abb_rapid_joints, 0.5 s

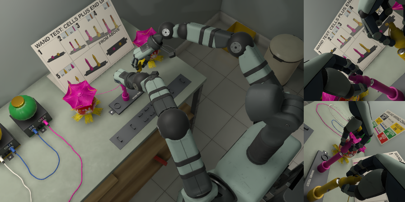R joints 124 13 26 59 -23 -44 -48, 645 -56 978, 8 19 -98, 40 89 21, 15, tips 13 24 105, 20 52 105, 6 53 106, -8 36 48. L joints 143 -8 26 87 27 -6 8, 637 51 979, 23 2 -97, -97 -3 -23, 14, tips 12 -24 105, 21 -51 106, 5 -51 106, -8 -36 48. Torso joints 620. Base. Camera 53 430 2010, 36 -34 -87, -71 -70 -3
T_ROB_R: MoveAbsJ [123.5,12.7,25.6,59.5,-22.7,-43.5,-47.9], vmax, fine, tool0;
T_ROB_R: g_MoveTo 15.1;
T_ROB_R: Set_thumb [12.7,24.4,105.0];
T_ROB_R: Set_index [19.7,51.6,105.5];
T_ROB_R: Set_middle [5.7,52.8,105.8];
T_ROB_R: Set_ring [-8.3,35.6,48.1];
T_ROB_L: MoveAbsJ [143.5,-8.3,25.8,87.4,27.3,-5.7,8.1], vmax, fine, tool0;
T_ROB_L: g_MoveTo 14.0;
T_ROB_L: Set_thumb [12.1,-24.4,105.4];
T_ROB_L: Set_index [20.7,-51.1,105.5];
T_ROB_L: Set_middle [5.3,-50.8,105.7];
T_ROB_L: Set_ring [-8.4,-35.7,48.2];
Set_torso [619.6];
Set_base [0.0,0.0,0.0];

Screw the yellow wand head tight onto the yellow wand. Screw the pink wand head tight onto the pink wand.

T_ROB_R: MoveAbsJ [121.9,12.9,26.5,58.5,-24.2,-43.9,-49.0], vmax, fine, tool0;
T_ROB_R: g_MoveTo 0.0;
T_ROB_R: Set_thumb [13.7,33.4,102.8];
T_ROB_R: Set_index [19.0,47.2,104.1];
T_ROB_R: Set_middle [5.5,48.5,104.4];
T_ROB_R: Set_ring [-8.3,34.9,47.8];
T_ROB_L: MoveAbsJ [142.9,-9.4,26.2,87.9,28.5,-4.0,10.1], vmax, fine, tool0;
T_ROB_L: g_MoveTo 0.6;
T_ROB_L: Set_thumb [13.2,-34.8,103.1];
T_ROB_L: Set_index [19.5,-45.6,103.8];
T_ROB_L: Set_middle [5.2,-45.1,103.8];
T_ROB_L: Set_ring [-8.3,-35.7,48.2];
Set_base [0.2,0.0,0.0];
